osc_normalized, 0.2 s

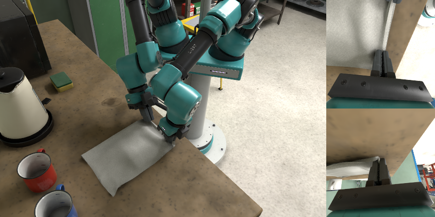R 679 -90 22, 34 41 -85, -81 59 -4, 2. L 744 5 18, -10 -22 -97, -81 58 -5, 3. Camera 1313 131 679, -71 -19 -68, -26 97 0

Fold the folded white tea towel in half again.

[-0.001, 0.000, 0.031, 0.000, 0.000, 0.000, 1.00, -0.002, 0.005, 0.030, 0.000, 0.000, 0.000, 1.00]
